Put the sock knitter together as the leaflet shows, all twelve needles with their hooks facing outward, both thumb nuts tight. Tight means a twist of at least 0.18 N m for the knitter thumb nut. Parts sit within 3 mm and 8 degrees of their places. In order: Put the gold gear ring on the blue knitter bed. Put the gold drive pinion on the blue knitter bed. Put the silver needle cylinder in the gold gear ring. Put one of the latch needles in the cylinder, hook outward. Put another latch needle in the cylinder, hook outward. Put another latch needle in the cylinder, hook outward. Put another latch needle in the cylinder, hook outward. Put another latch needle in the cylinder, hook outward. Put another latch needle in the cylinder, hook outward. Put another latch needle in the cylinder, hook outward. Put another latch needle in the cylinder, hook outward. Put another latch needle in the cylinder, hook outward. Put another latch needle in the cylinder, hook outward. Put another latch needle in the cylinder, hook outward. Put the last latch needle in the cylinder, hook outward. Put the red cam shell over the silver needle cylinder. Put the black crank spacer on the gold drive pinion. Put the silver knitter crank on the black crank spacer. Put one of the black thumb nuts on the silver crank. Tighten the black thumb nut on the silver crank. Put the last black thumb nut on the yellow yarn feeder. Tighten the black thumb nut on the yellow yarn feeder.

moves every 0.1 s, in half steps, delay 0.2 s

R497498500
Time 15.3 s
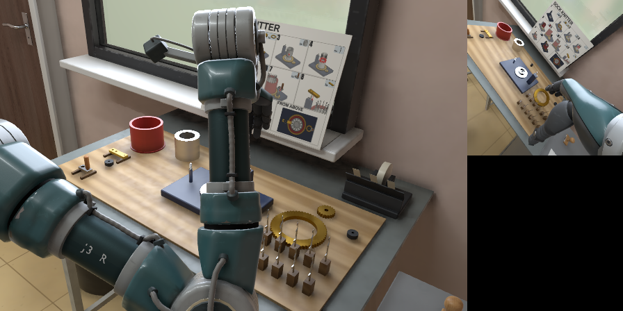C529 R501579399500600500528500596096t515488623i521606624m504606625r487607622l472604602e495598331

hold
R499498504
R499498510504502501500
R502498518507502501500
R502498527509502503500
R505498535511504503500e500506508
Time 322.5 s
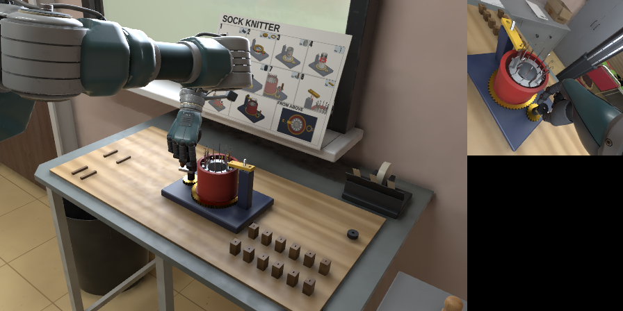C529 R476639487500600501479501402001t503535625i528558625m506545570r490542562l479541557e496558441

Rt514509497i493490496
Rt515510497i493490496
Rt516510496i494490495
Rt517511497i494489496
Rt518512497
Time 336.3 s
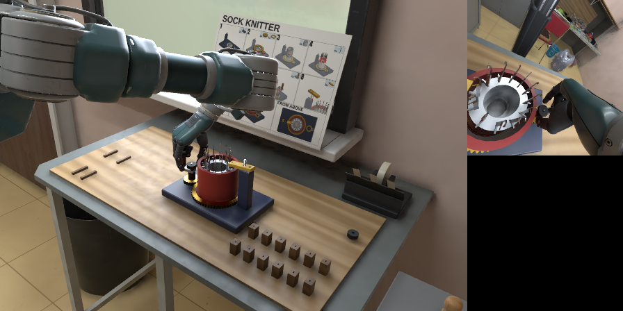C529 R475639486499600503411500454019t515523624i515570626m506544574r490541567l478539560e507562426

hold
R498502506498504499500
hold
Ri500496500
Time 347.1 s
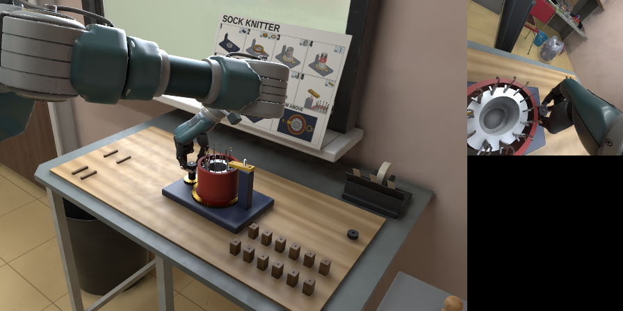C529 R475639487499600506404501471011t513526624i516560625m507545563r490542556l478542551e511562420

R496502500500524500500
R496502500500522500500
R496502500500522500500t509528491r500501500
R497502498500524500500
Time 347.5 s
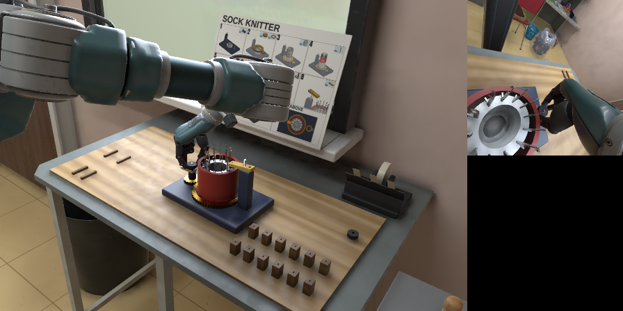C529 R475639486500600506401501485011t510526624i516560625m507545563r490542556l478542551e512562416

R497502498500524500500
R497504498500524500500
R498502499497524501500t513529490i505476489
R498502499497524501500
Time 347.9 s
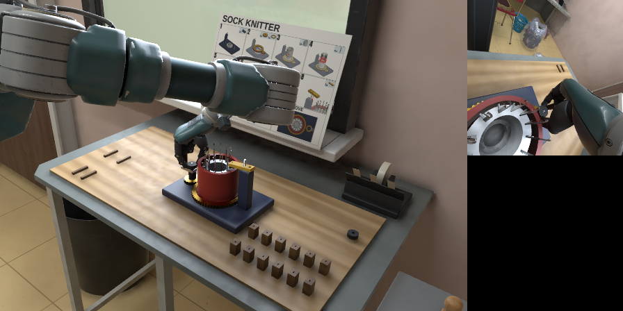C529 R475639487500600507400500501011t508525624i516559625m506545563r490543556l478542551e514562413

R497504501497524501500
R497502501498524499500i504477490
R497502501498526499500
R498502499497526501500
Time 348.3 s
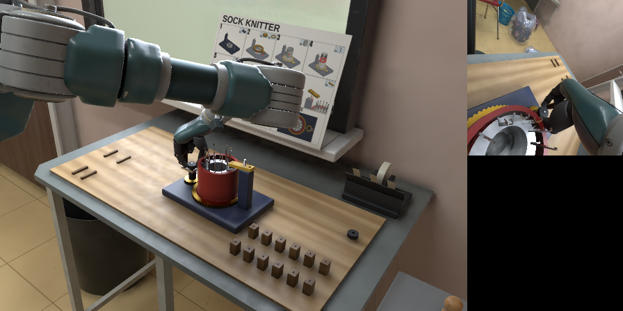C529 R475639486501600507401500516011t511525624i516558624m506545563r490543556l478542551e516561409

R498504499499526502500
R497502501497526501500
R498500499500494500500t514530490i501482491
hold
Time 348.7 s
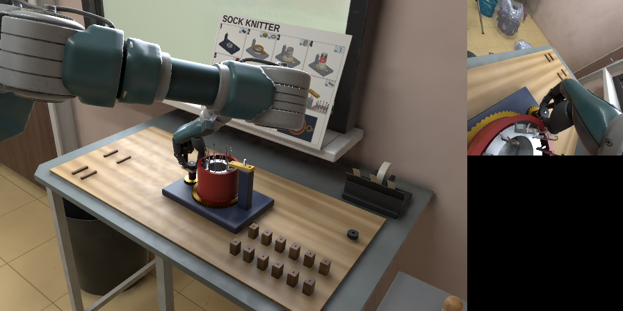C529 R475638486502600507405500531010t509525624i519554624m506546563r490543556l478542551e517560406

hold
R498498503t515530489i503484492
hold
R498500499500500500500t509517496i501491496
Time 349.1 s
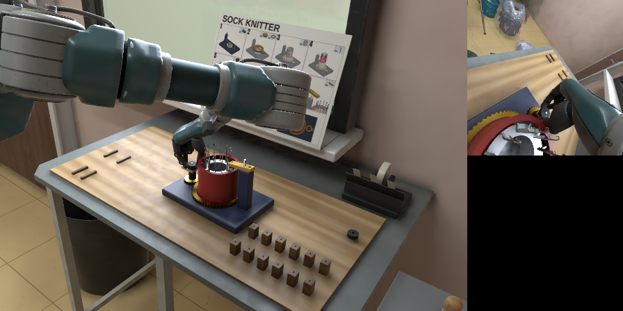C529 R475639485502600507404500527010t509525624i516554624m507545563r490543556l478542551e517561406

R497500498t500501500i499499500
Rt499499500i499500500
Rt500498500i500501500
Rt501498500i500502500
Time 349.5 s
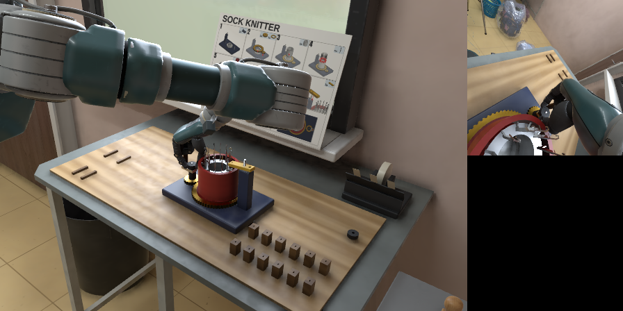C529 R475639485502600507404501527011t509525624i517556624m507545563r490543556l478542551e517560406

Rt501498500i499503500
Rt504495500i499511501m500500502r500499502l500499501
Rt506497500i498514501m500499508r500498506l501498505
Rt508498500i499511501m500500507r500499504l500499504
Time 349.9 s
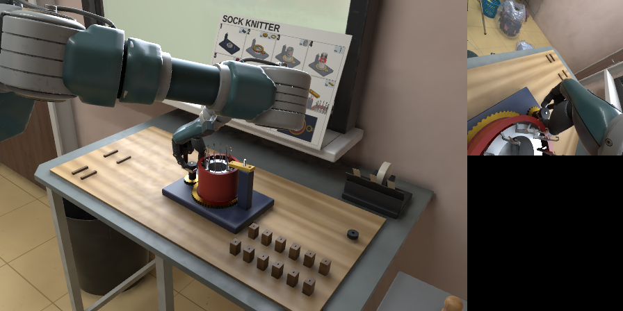C529 R474639485502600507404500527015t508522624i516558624m507545563r490543556l478542551e517561406

Rt508499501i499504501m500499506r500498506l501498504
Rt508499500m500499508r500499505l500499504
Rm499499508l501499504
Rt506499500m499501507
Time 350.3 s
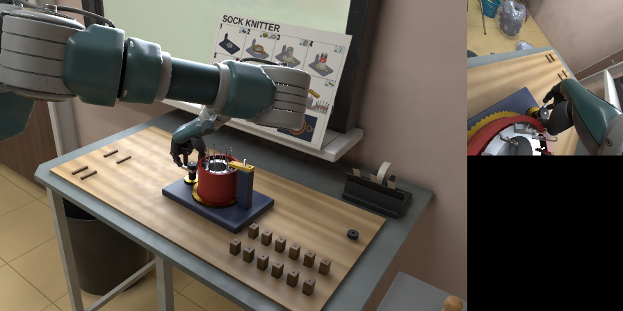C529 R474638486502600507404500527021t513521624i515571625m507544570r490541562l478539556e517560406

Rm499502506r500500501
Rt504498501l500500501
Rm500502504
Rt502497501
R499502497
hold
